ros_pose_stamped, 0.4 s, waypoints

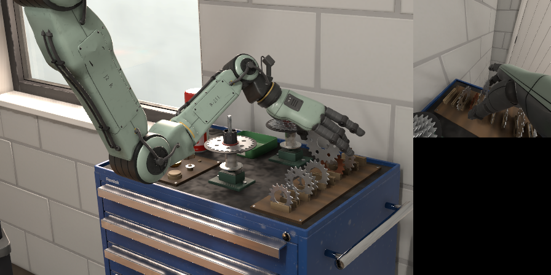R 722 140 112, 48 24 -85, 48 -88 2, 111, tips 26 20 153, 34 169 120, 5 132 150, -20 159 130. Base. Camera -190 -1109 656, 42 85 -33, 89 -45 -5
pose: {position: {x: 0.7223, y: 0.1402, z: 0.1122}, orientation: {x: -0.930, y: -0.240, z: -0.271, w: 0.061}}
gripper: {position: 0.1113}
thumb: {thumb_x: 0.0258, thumb_y: 0.0198, thumb_z: 0.1531}
index: {index_x: 0.0340, index_y: 0.1685, index_z: 0.1198}
middle: {middle_x: 0.0055, middle_y: 0.1319, middle_z: 0.1504}
ring: {ring_x: -0.0199, ring_y: 0.1592, ring_z: 0.1300}
base: {forward: 0.0000, left: 0.0000, turn_left: 0.000}

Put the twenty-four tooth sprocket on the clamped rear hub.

pose: {position: {x: 0.7196, y: 0.1417, z: 0.1527}, orientation: {x: -0.928, y: -0.261, z: -0.260, w: 0.052}}
gripper: {position: 0.0963}
thumb: {thumb_x: 0.0255, thumb_y: 0.0299, thumb_z: 0.1531}
index: {index_x: 0.0341, index_y: 0.1691, index_z: 0.1191}
middle: {middle_x: 0.0063, middle_y: 0.1205, middle_z: 0.1525}
ring: {ring_x: -0.0198, ring_y: 0.1586, ring_z: 0.1301}
